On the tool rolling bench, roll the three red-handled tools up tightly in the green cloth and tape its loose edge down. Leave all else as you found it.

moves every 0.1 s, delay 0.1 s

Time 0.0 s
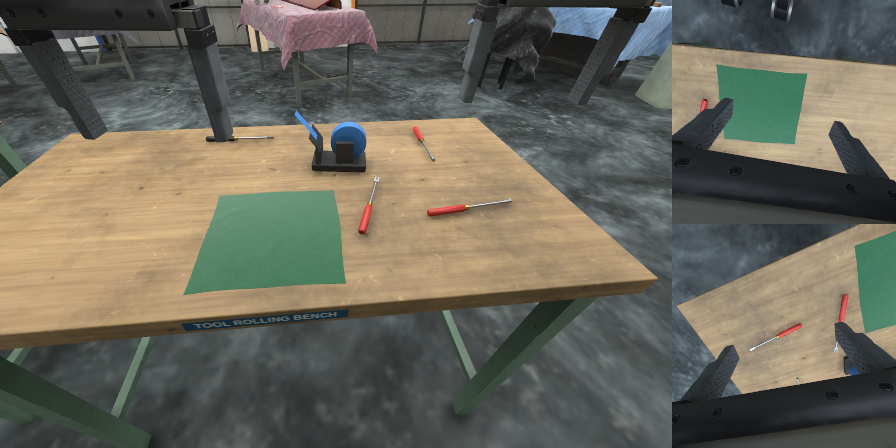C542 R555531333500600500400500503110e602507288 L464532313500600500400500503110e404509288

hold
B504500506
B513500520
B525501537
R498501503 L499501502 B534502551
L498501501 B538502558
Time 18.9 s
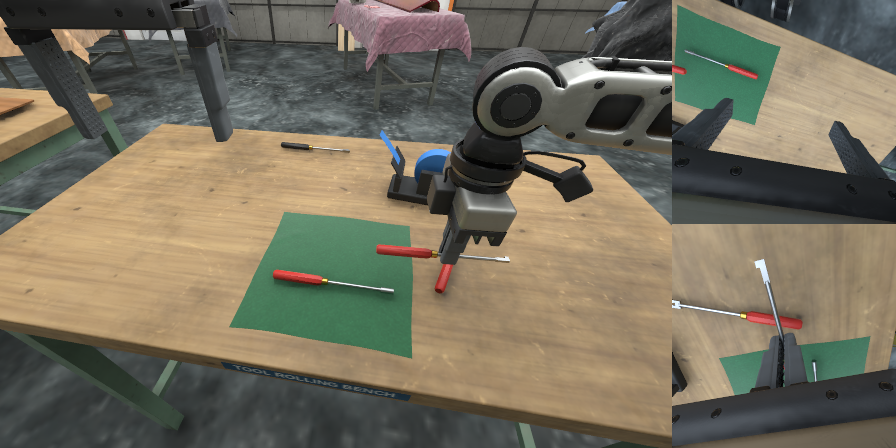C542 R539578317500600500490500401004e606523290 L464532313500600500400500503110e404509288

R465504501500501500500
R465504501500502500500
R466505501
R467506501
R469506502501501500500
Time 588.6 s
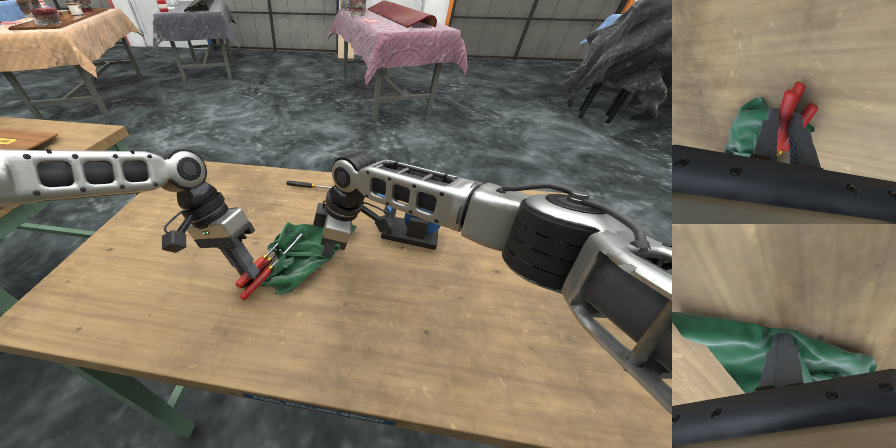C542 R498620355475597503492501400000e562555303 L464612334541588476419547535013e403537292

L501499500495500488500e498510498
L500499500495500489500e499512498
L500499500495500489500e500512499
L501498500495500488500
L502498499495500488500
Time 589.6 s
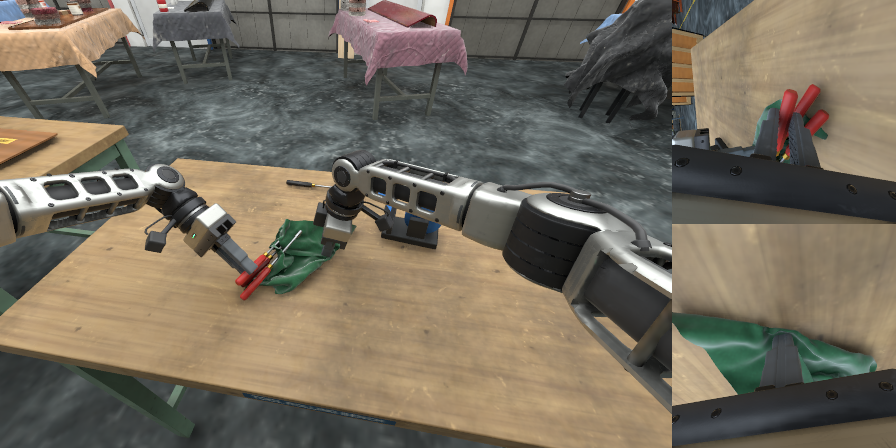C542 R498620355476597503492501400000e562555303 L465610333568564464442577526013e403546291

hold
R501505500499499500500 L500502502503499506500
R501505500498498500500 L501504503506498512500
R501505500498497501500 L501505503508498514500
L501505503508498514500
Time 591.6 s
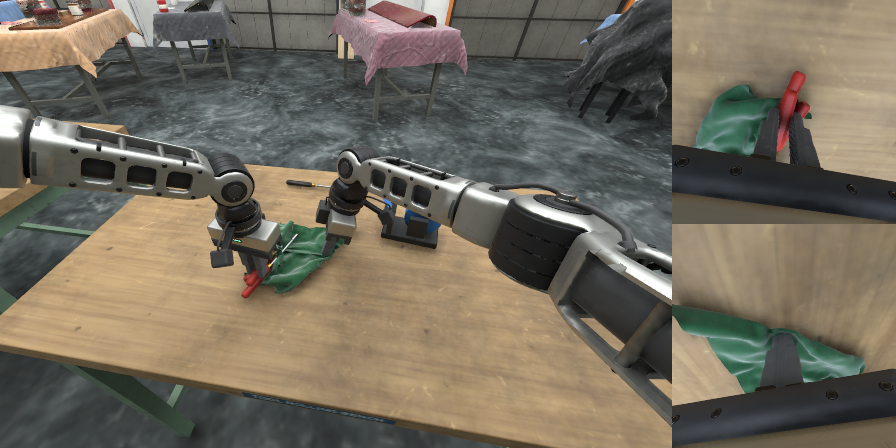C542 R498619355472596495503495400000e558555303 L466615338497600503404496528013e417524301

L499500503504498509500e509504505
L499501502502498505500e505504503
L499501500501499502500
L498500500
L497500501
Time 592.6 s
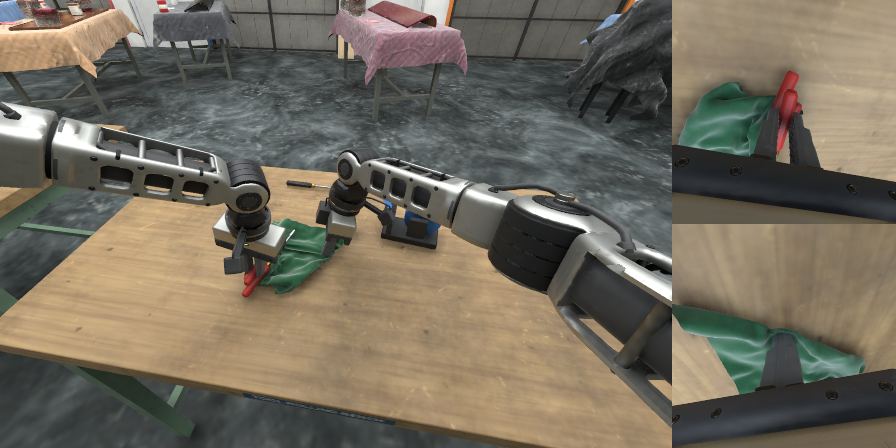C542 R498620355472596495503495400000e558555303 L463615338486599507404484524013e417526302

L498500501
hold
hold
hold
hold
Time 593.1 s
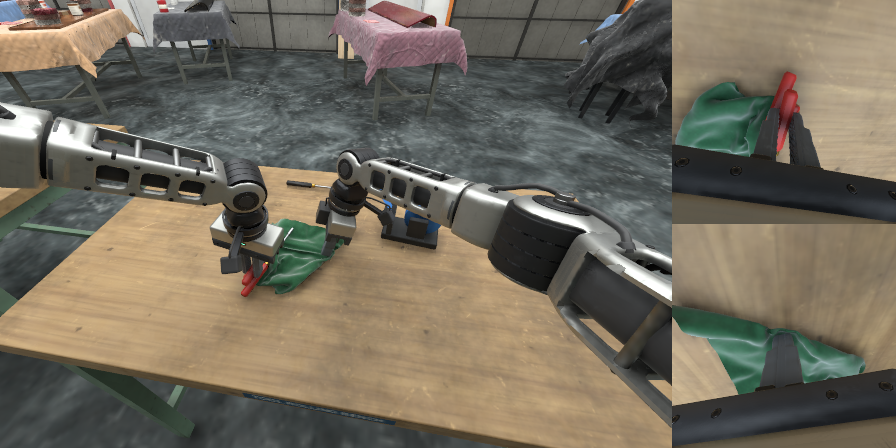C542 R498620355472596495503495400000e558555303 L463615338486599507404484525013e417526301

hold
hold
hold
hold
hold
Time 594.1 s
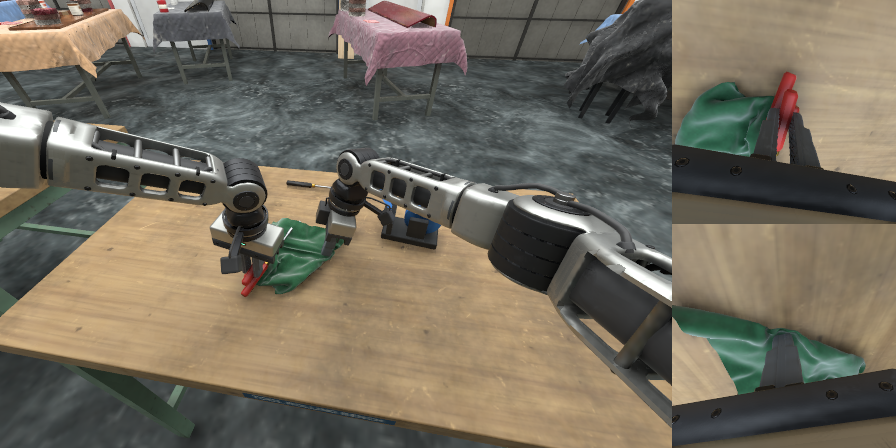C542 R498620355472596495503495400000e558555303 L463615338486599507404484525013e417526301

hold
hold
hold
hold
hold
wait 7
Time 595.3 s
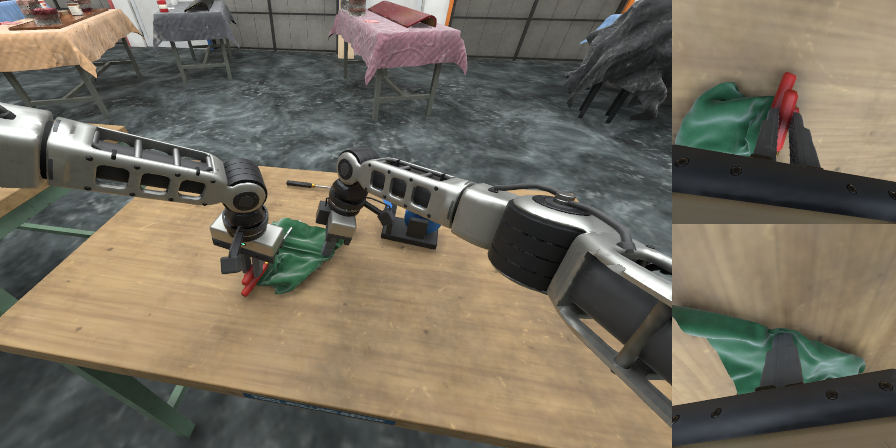C542 R498620355472596495503495400000e558555303 L463615338486599507404484525013e417526301

hold
hold
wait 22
L498501501
L497501501
L496501501
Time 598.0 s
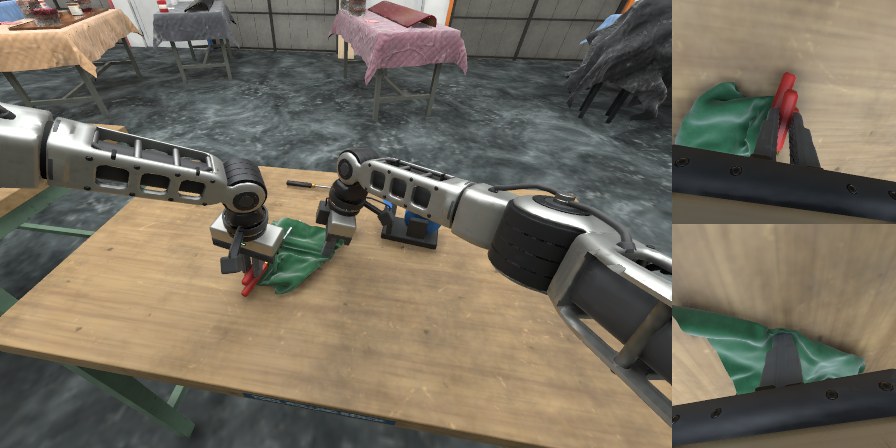C542 R498620355472596495503495400000e558555303 L462615338486599507404484525013e417526301

L496500500
L496500500
L497501501
hold
hold
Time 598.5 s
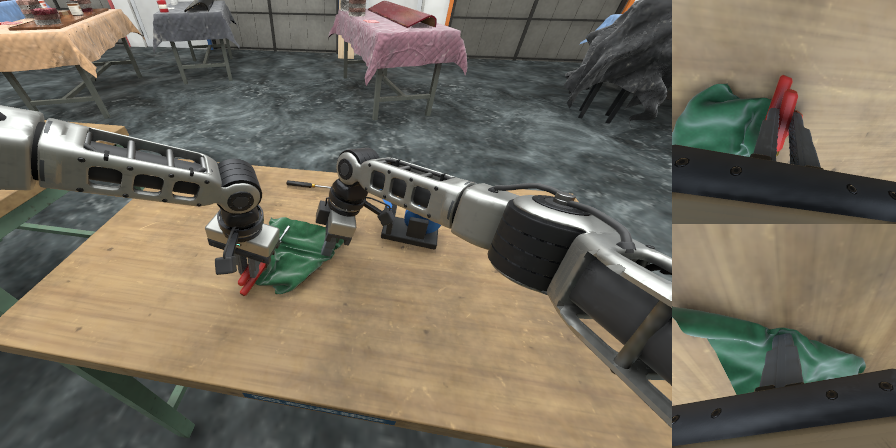C542 R498620355472596495503495400000e558555303 L461615338486599507404484525013e415526301

hold
hold
hold
L498500501
L497500501
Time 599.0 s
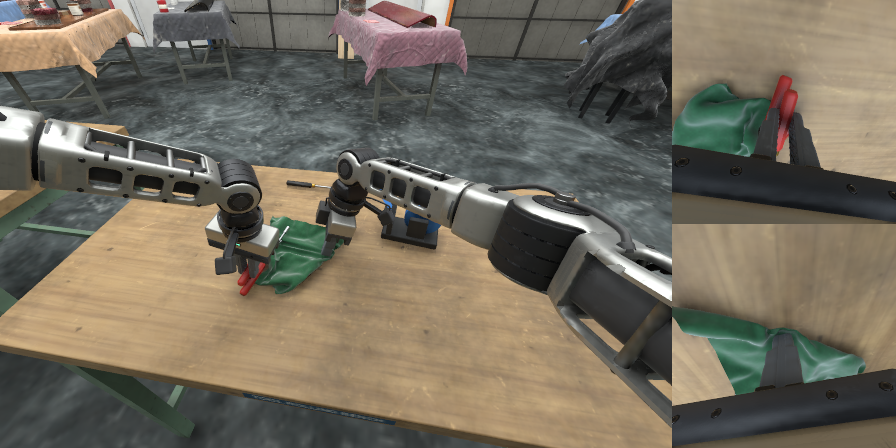C542 R498620355472596495503495400000e558555303 L461615338486599507404484525013e415526301

L496500501
L496500501
L496500501
L497500501
L498500501
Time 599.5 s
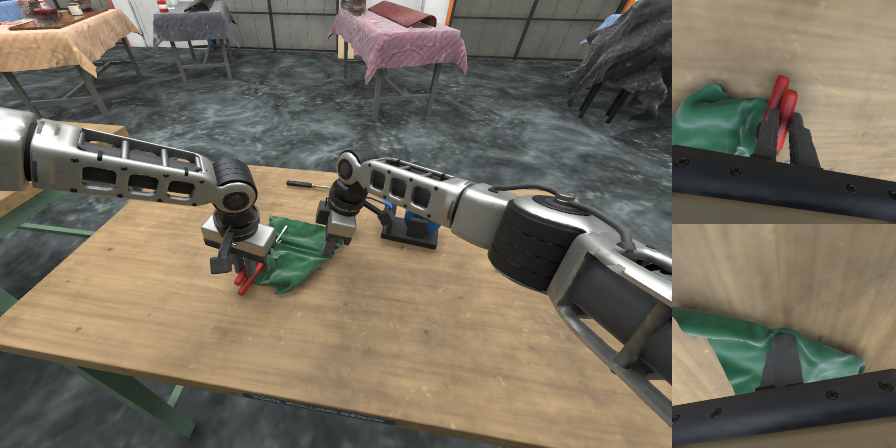C542 R498620355472596495503495400000e558555303 L459615338486599507404484525013e414526300

hold
hold
hold
hold
L500501501
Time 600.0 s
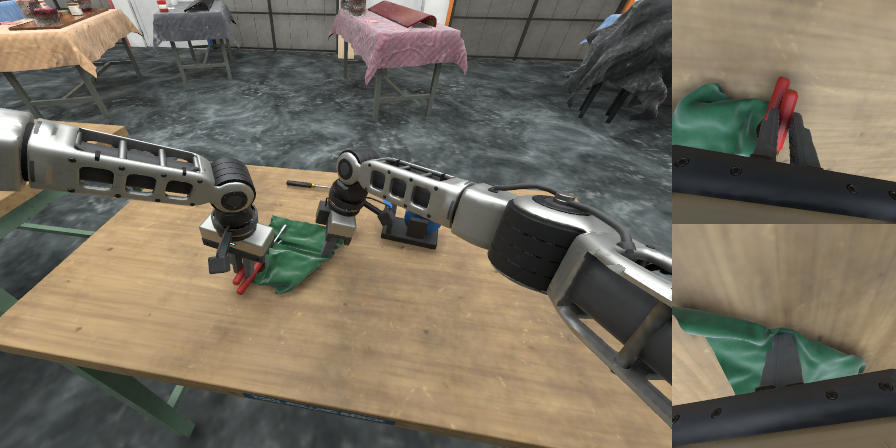C542 R498620355472596495503495400000e558555303 L459615338486599507404484525013e414526300

L500501502
hold
L500501501
hold
hold
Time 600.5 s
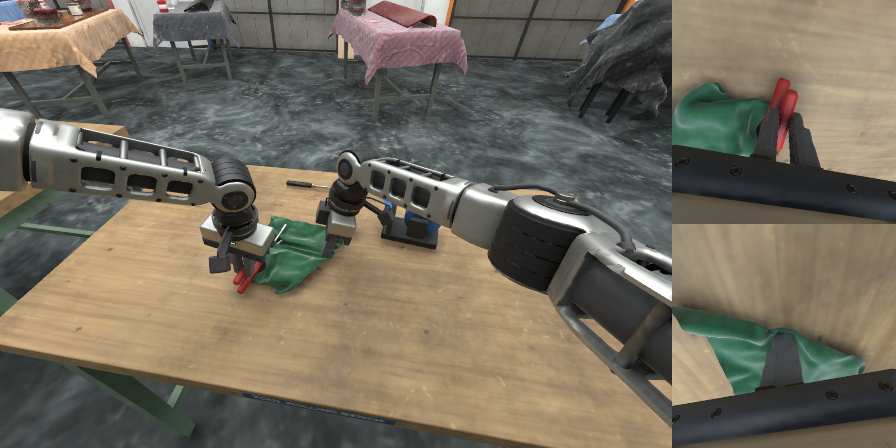C542 R498620355472596495503495400000e558555303 L459615339486599507404484525013e414526300

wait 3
L499500501
L497500501
L497500501
L497500501
L497500501
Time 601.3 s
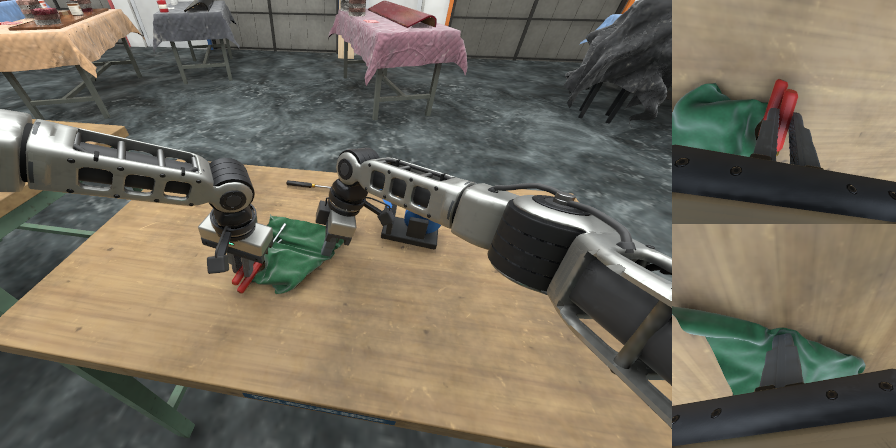C542 R498620355472596495503495400000e558555303 L458615339486599507404484525013e413526299

L497500501
hold
L498500501
hold
hold
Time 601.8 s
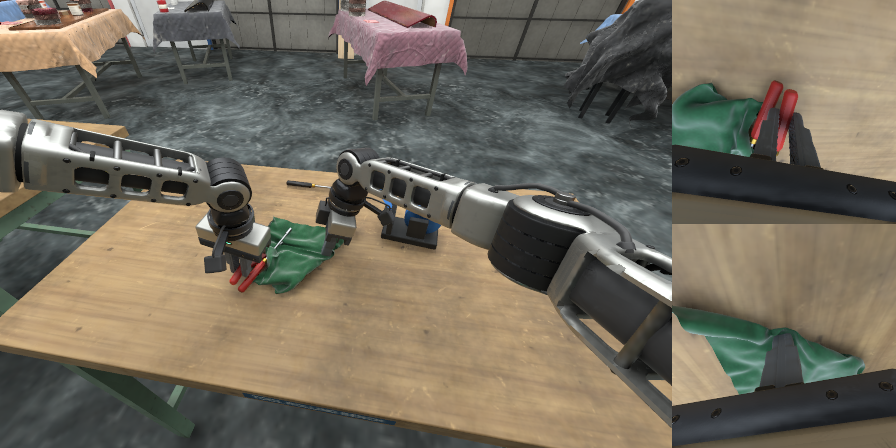C542 R498620355472596495503496400000e558555303 L457615339486599507404484524013e413526299

hold
hold
hold
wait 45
L497500501499500499500
L494499501499500498500
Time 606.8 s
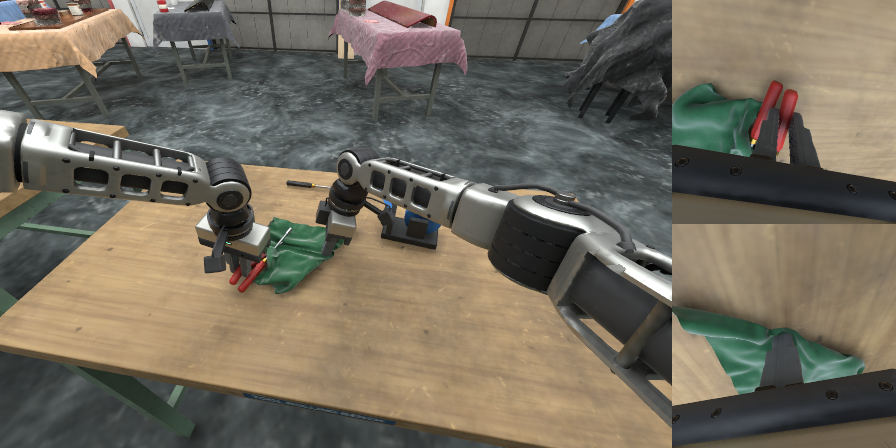C542 R498620355472596495503496400000e558555303 L457615338486599507404484525013e412526299

L493499501499499498500
L494499501
L493499501499500499500
L493499501498500498500
L493499501498500498500
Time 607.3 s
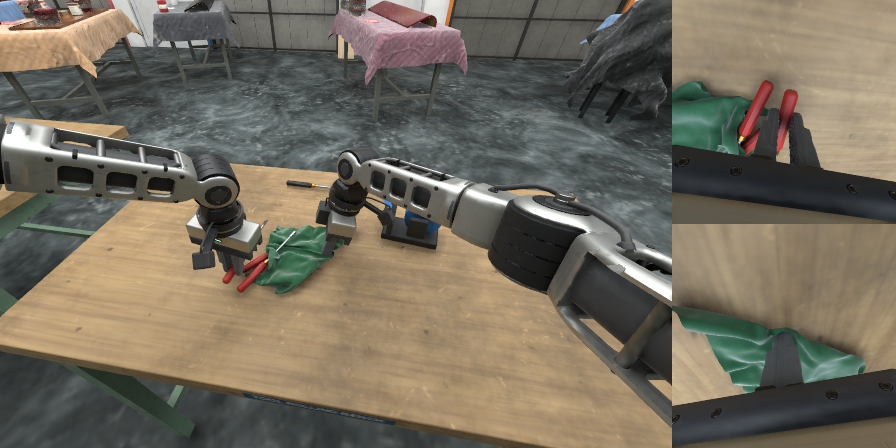C542 R498620355472596495503495400000e558555303 L453614339489599505404488524013e408526296

L493499501
L494499501499500499500
L494500501498500498500
L493500501498500498500
L494500500499500498500
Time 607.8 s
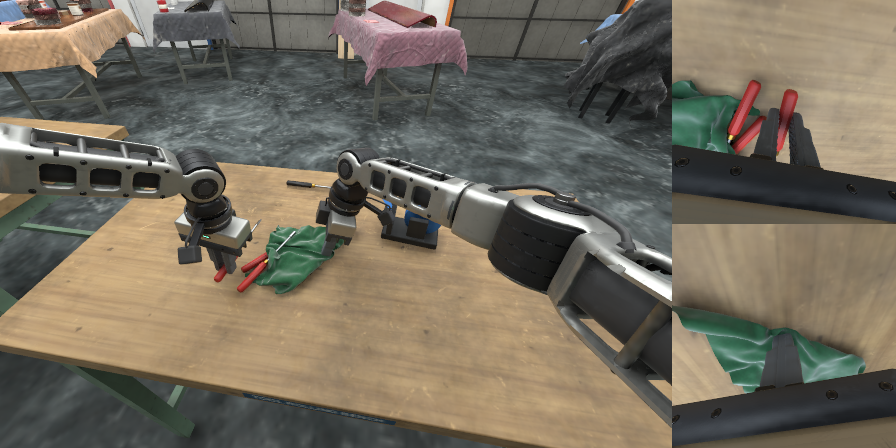C542 R498620355472596495503496400000e558555303 L449613339492600502403492524013e405526294

L497500500
hold
L500500501
hold
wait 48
L498501501
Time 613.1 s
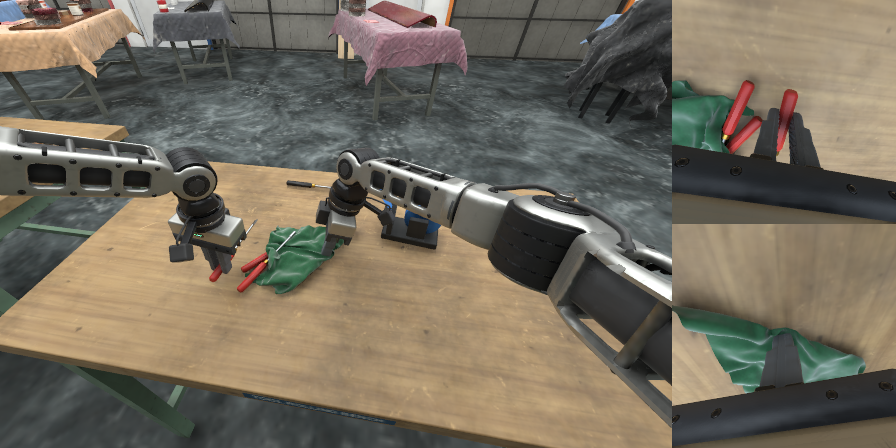C542 R498620355472596495503496400000e558555303 L448613339494600502403493524013e404526293

L486501499499500499500
L473501498499500498500e482499485
L469501498499500497500e481499483
L471500499499500497500
L474501499499500497500
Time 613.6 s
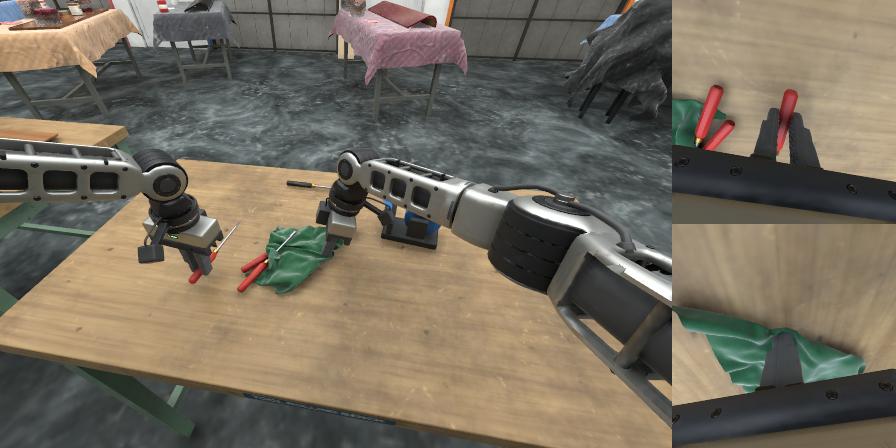C542 R498620356472596495503496400000e558555303 L435613337498600500403498525013e396527286

L477501500
L480503500500500499500
L482504500e491508490
L483507500e492510491
L484509501e495507494
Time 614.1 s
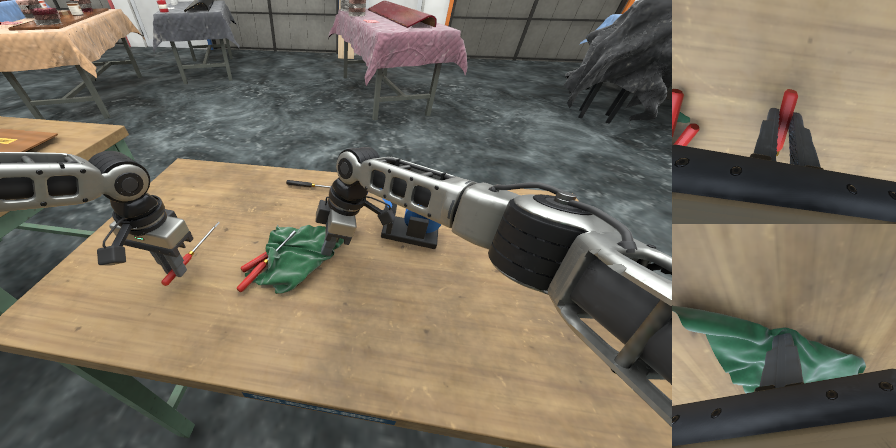C542 R498619356472596495503496400000e558555303 L424614337500600500403500525013e391530280

L488509501
L493509501
L497508500
L499507500
L500506501
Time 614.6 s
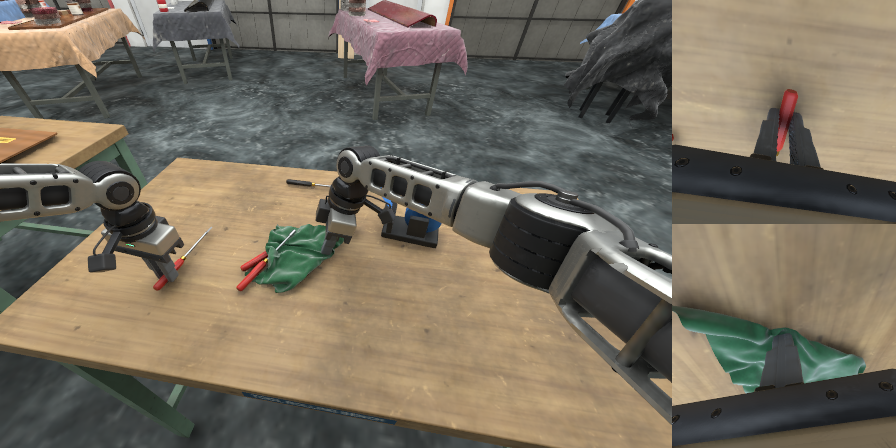C542 R498619355472596495503496400000e558555303 L421618336500600500403500525013e390531279

L501505501500500500509
hold
L500502500499500500514
L500501501499500500510
L500499501
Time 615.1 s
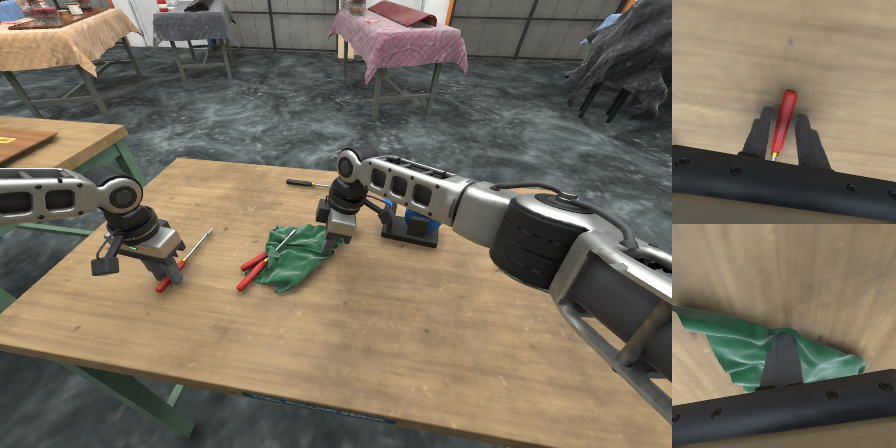C542 R498619355472596495503496400000e558555303 L421619337500600500403500525024e391532280

L502494500500502500500
L503487500500504500500
L505482501500504500500
L507481501500504500500
L511483500500506500504
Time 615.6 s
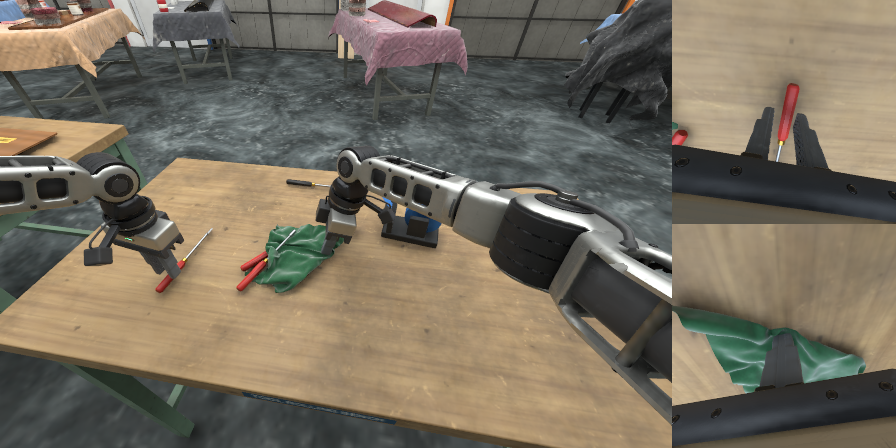C542 R498619355472596495503496400000e558555303 L423612336500600500405500531024e390529279

L516487499500506500500
L522489498499506500500e506492507
L527488499499506500500e509491511
L530489499500507500500e510493511
L530490499500506500500e511495512
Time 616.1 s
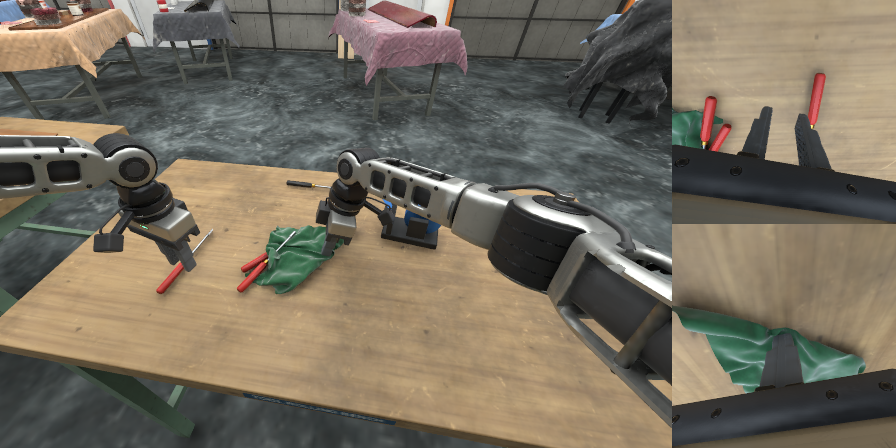C542 R498620356472596495503496400000e558555303 L436606336500600500409500542028e393526283

L528491499499506500500e511495511
L525493499500507499500e510495510
L519496499500506499500
L512498500500505500500
L506500500500504500500
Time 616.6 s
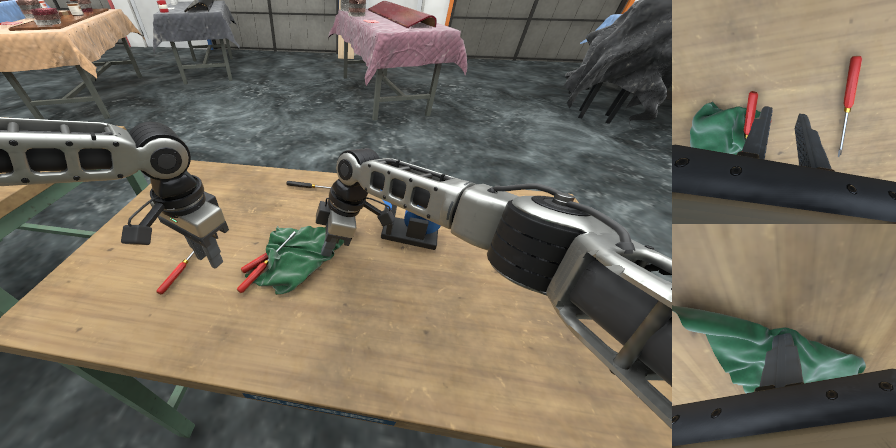C542 R498620356472596495503496400000e558555303 L448602335500600500415500552028e398525288

hold
hold
hold
hold
hold
hold
hold
L500500501
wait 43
L507505501
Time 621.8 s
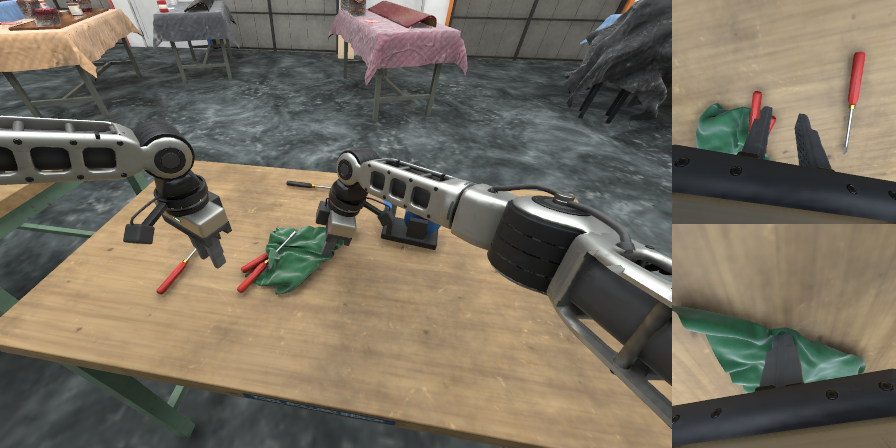C542 R498620355472596495503496400000e558555303 L448602335500600500416500554028e398525288

L514510502500499500503
L516511502
L515511502500498500497
L513511502
L511512502499499500500
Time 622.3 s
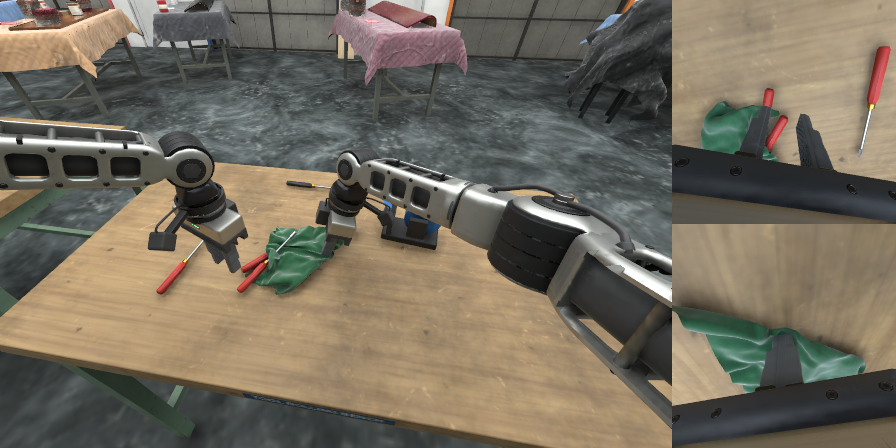C542 R498620355472596495503496400000e558555303 L455607335500600500414500552025e404527293

L510512502
L509512502500499500500
L508512502
L507512502500500500497
L505513501e506503504
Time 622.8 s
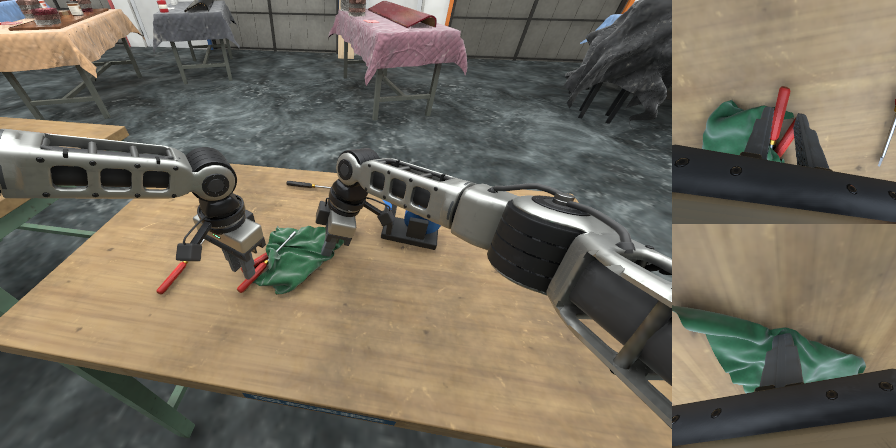C542 R498620355472596495503496400000e558555303 L460613336500600500414500551025e408531297

L503512500
L501511501
L501510501
L500508501
L500506501
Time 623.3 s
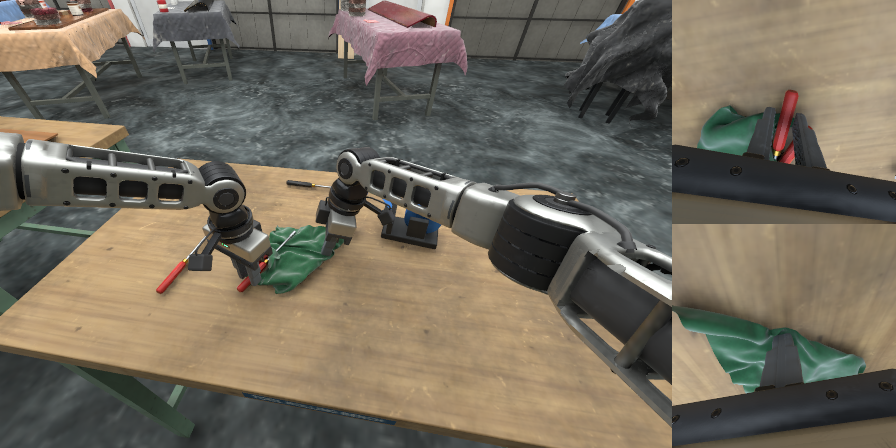C542 R498620355472596495503496400000e558555303 L462619336500600499414500551022e410532298

hold
L500501501
hold
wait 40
L500501501500500500492
hold
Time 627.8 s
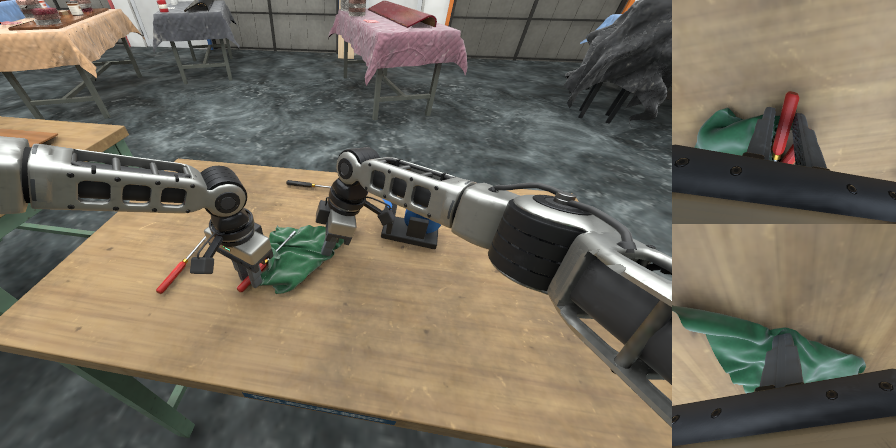C542 R498620355472596495503496400000e558555303 L462620336500600500414500551022e410533298

hold
hold
L500500500500500500494
hold
L499501501
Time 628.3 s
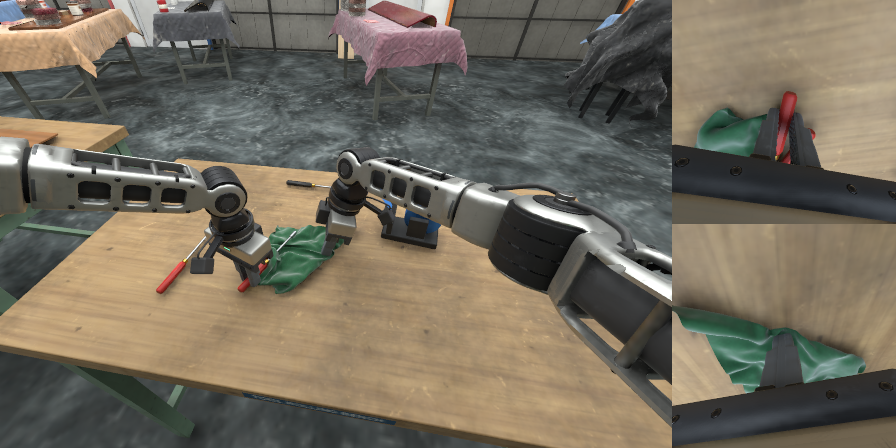C542 R498620355472596495503496400000e558555303 L462620336500600500414500551013e410532298

hold
hold
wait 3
L500499500
L500497500500499500500
L501495501500498500500
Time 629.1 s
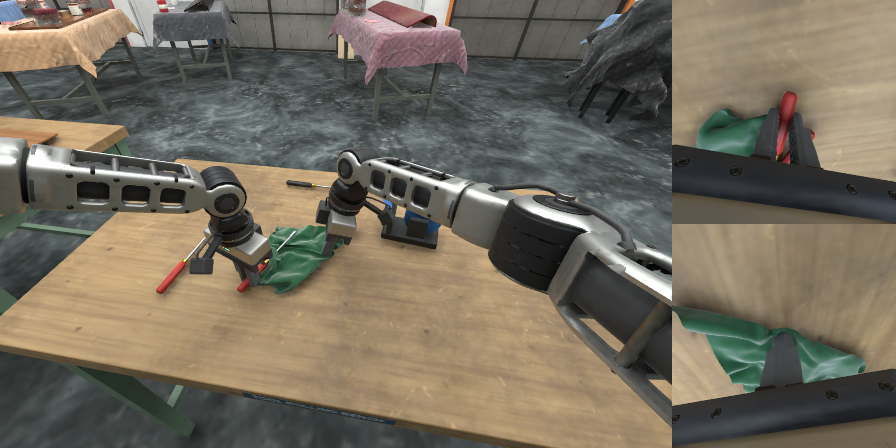C542 R498620355472596495503496400000e558555303 L461619336500600500414500550013e410532298

L501493501
L500493501500499500500
L500494501500498500500
L500496501500497501500
L500498501501495502500
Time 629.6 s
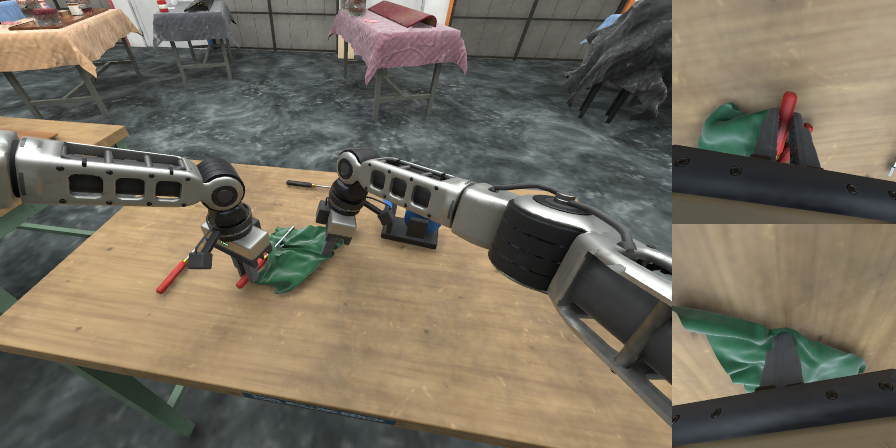C542 R498620355472596495503496400000e558555303 L462616336500600500412500547013e409531297

L500500500501493503500
L500500500501493504500
L500500500502494504500
L500500499502494504500
L500500499501493503500e506495503
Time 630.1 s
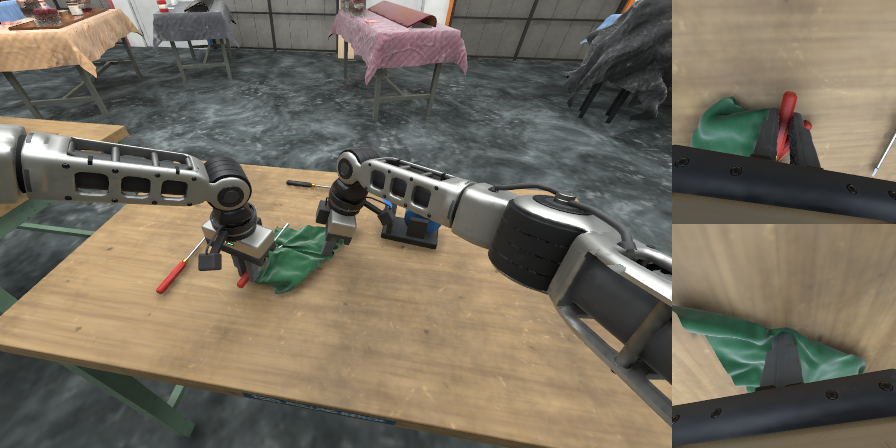C542 R498620355472596495503495400000e558555303 L462615336493600503407493536013e411529299

L500500499501493503500
L501500499501495503500
hold
hold
hold
